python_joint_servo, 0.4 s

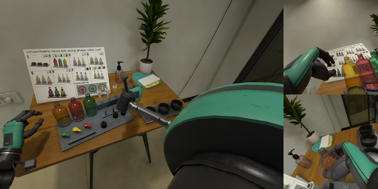R joints 5 39 -7 109 -25 -85 155, 510 -481 879, 83 -32 -46, -40 -91 -8, 51, tips 17 10 124, 21 75 125, 4 77 126, -13 78 122, -28 74 109. L joints 35 6 -37 60 -9 28 50, 634 -67 864, 55 -76 -35, -47 7 -88, 15, tips 15 -32 125, 24 -62 126, 6 -62 125, -10 -40 66, -22 -39 59. Torso joints 249. Base. Head -49 35. Camera 110 -67 1312, 46 -62 -63, -75 -66 9
right.servo_j([0.084, 0.685, -0.129, 1.911, -0.439, -1.476, 2.703])
right.gripper.move(0.051)
right.move_thumb(0.017, 0.010, 0.124)
right.move_index(0.021, 0.075, 0.125)
right.move_middle(0.004, 0.077, 0.126)
right.move_ring(-0.013, 0.078, 0.122)
right.move_little(-0.028, 0.074, 0.109)
left.servo_j([0.604, 0.111, -0.643, 1.040, -0.150, 0.497, 0.867])
left.gripper.move(0.015)
left.move_thumb(0.015, -0.032, 0.125)
left.move_index(0.024, -0.062, 0.126)
left.move_middle(0.006, -0.062, 0.125)
left.move_ring(-0.010, -0.040, 0.066)
left.move_little(-0.022, -0.039, 0.059)
torso.move(0.249)
base.move(0.000, 0.000, 0.000)
head.move(-0.856, 0.611)

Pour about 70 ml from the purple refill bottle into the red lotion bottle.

right.servo_j([0.222, 0.566, -0.140, 1.624, -0.678, -1.530, 2.808])
right.gripper.move(0.036)
right.move_thumb(0.017, 0.043, 0.118)
right.move_index(0.020, 0.057, 0.121)
right.move_middle(0.004, 0.065, 0.123)
right.move_ring(-0.012, 0.075, 0.121)
right.move_little(-0.027, 0.073, 0.109)
left.move_middle(0.006, -0.062, 0.126)
left.move_little(-0.021, -0.039, 0.059)
